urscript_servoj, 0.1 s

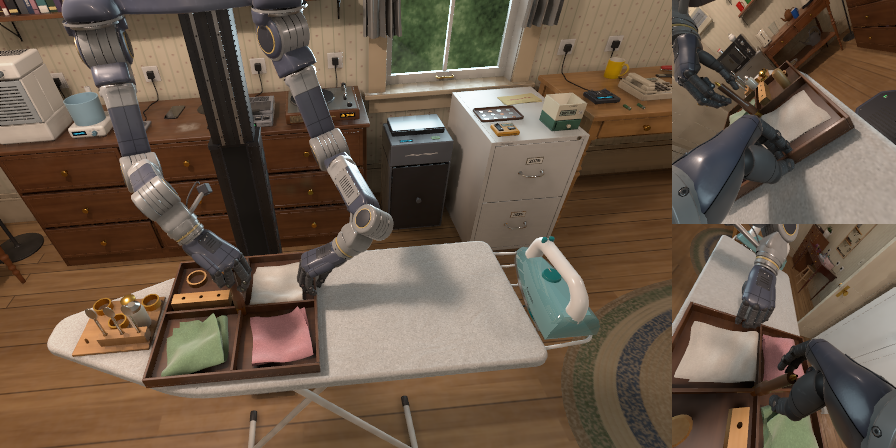R joints -14 29 -13 75 28 -73 -37, 501 53 999, 0 -1 -100, 46 89 -1, 38, tips 15 20 124, 24 73 125, 6 73 125, -10 41 66, -21 39 60. L joints 41 28 -32 57 57 -95 -107, 446 233 906, 0 -14 -99, 1 99 -14, 1, tips 15 -39 125, 22 -54 126, 3 -55 125, -13 -55 122, -27 -50 109. Torso joints 772. Base. Camera 1123 263 1649, -77 3 -64, 8 100 -5
servoj([-0.2418, 0.4986, -0.2232, 1.3166, 0.4815, -1.2785, -0.6436]) # right
rq_move(154) # right
set_thumb([0.015, 0.020, 0.124]) # right
set_index([0.024, 0.073, 0.125]) # right
set_middle([0.006, 0.073, 0.125]) # right
set_ring([-0.010, 0.041, 0.066]) # right
set_little([-0.021, 0.039, 0.060]) # right
servoj([0.7183, 0.4908, -0.5528, 0.9979, 1.0035, -1.6508, -1.8648]) # left
rq_move(253) # left
set_thumb([0.015, -0.039, 0.125]) # left
set_index([0.022, -0.054, 0.126]) # left
set_middle([0.003, -0.055, 0.125]) # left
set_ring([-0.013, -0.055, 0.122]) # left
set_little([-0.027, -0.050, 0.109]) # left
set_torso([0.772])
set_base([0.000, 0.000, 0.0000])

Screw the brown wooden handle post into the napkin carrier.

servoj([-0.2137, 0.6342, -0.2181, 1.1205, 0.6930, -1.4332, -1.0717]) # right
servoj([0.7204, 0.4898, -0.5520, 1.0035, 1.0042, -1.6545, -1.8605]) # left
rq_move(255) # left
set_thumb([0.016, -0.058, 0.117]) # left
set_index([0.021, -0.042, 0.120]) # left
set_middle([0.004, -0.051, 0.123]) # left
set_ring([-0.013, -0.050, 0.119]) # left
set_torso([0.771])
set_base([0.000, 0.000, -0.0002])
